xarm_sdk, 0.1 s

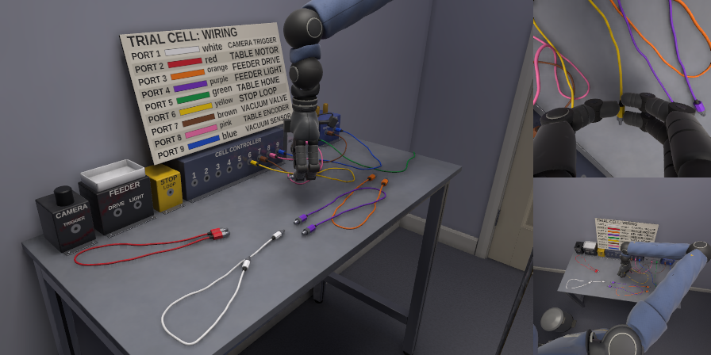R 600 -403 62, 0 -1 -100, -49 87 -1, 3, tips 0 -15 158, 15 8 161, -15 12 160. Camera 329 552 505, 33 -85 -41, -93 -36 0
arm.set_servo_cartesian([600.1, -403.4, 61.5, -179.6, -0.2, -150.4])
arm.set_gripper_position(15)
arm.move_thumb(0.0, -15.3, 158.4)
arm.move_index(15.2, 7.5, 160.9)
arm.move_middle(-15.2, 12.2, 159.7)

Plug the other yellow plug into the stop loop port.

arm.set_servo_cartesian([645.6, -363.5, 62.8, -179.7, -0.2, -161.4])
arm.set_gripper_position(0)
arm.move_thumb(0.0, -6.3, 153.4)
arm.move_index(15.2, -0.5, 155.9)
arm.move_middle(-15.2, 6.2, 156.7)
